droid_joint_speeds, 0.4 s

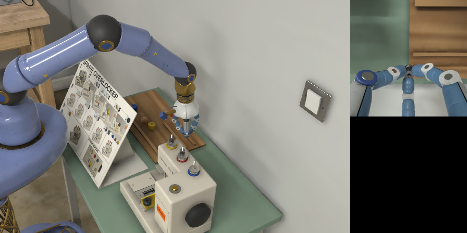R joints 46 53 26 86 -29 43 -56, 549 -261 106, 9 -2 -100, 69 73 4, 10, tips 0 -13 146, 12 7 146, -11 6 146. Torso joints 573. Base. Camera -288 -1024 1037, 57 56 -61, 72 -69 4

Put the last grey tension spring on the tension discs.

[0.43, -0.27, 0.12, 0.06, 0.13, 0.25, -0.41, 1.00, 0.000, 0.000, 0.000, 0.000, 0.000, 0.000, 0.001, 0.004, -0.001, 0.000, 0.000, 0.000, 0.000]
